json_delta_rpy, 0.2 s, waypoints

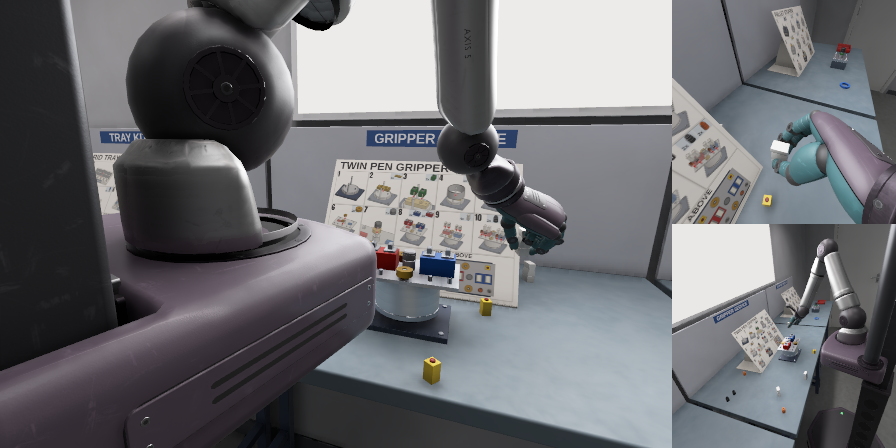R 542 -149 144, 52 20 -83, 37 -93 0, 11, tips 15 34 124, 24 59 126, 7 60 125, -10 42 56, -22 42 51. Base. Camera -107 -240 311, 78 58 -23, 60 -80 1

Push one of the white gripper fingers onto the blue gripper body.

{"arm": {"position": {"x": -57.3, "y": 51.0, "z": 18.5}, "rotation": {"roll": 0.5, "pitch": 0.2, "yaw": -2.5}, "grip": 0.00, "thumb": {"thumb_x": 2.2, "thumb_y": 20.8, "thumb_z": -8.3}, "index": {"index_x": -2.2, "index_y": -11.5, "index_z": -4.0}, "middle": {"middle_x": -0.8, "middle_y": -10.9, "middle_z": -4.9}, "ring": {"ring_x": -0.4, "ring_y": -0.4, "ring_z": 0.4}, "little": {"little_x": 0.6, "little_y": -0.9, "little_z": 0.6}}}
